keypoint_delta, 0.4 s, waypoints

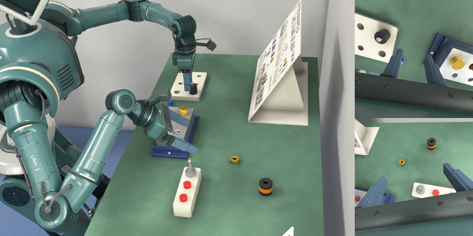R -31 764 998, 76 64 12, 15 0 -99, 110. L -29 837 1380, 0 100 -1, -12 -1 -99, 43. Base. Camera 1799, -5 58 82, 100 8 0

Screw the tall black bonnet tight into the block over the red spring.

L509506549528501504474500499
